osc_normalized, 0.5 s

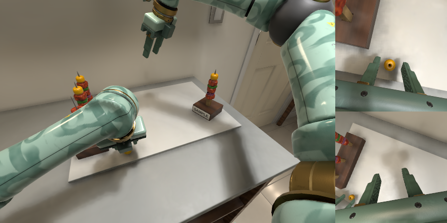R 645 -326 250, 40 15 -90, 34 -94 0, 44. L 489 -121 56, 41 -12 -90, -27 -96 0, 44. Base. Head -37 39. Camera 189 -52 402, 62 -47 -62, -61 -80 0

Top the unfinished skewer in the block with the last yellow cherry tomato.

[0.000, 0.000, 0.000, 0.000, 0.000, 0.000, 0.20, -0.007, 0.000, -0.146, 0.000, 0.000, 0.000, 0.20, 0.000, 0.000, 0.000, 0.000, 0.000]
